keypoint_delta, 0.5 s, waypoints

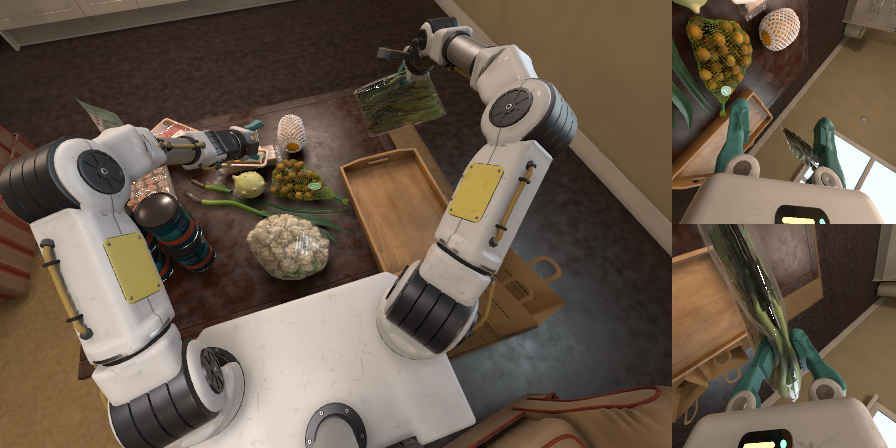R 176 505 718, -13 82 56, -20 -57 80, 12. L -215 598 584, 29 61 73, 23 -79 57, 72. Camera 932, 0 88 48, 100 0 0

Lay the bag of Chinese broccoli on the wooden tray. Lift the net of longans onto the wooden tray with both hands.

R499622500500498504502503496 L500623499499500501499500501
